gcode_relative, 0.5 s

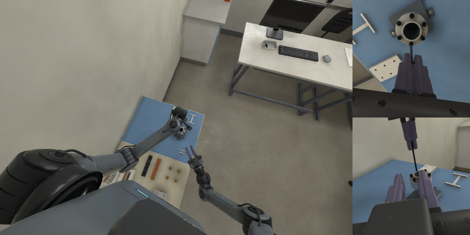R 308 -20 181, 61 79 0, 79 -61 0, 24. L 424 119 192, 0 0 -100, -87 49 0, 4. Base. Camera 207 25 1013, 29 16 -94, 47 -88 0

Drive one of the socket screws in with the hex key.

T2 G91 G1 X1.0 Y-0.4 Z-0.2 A-0.2 B0.1 C57.8 S0.0
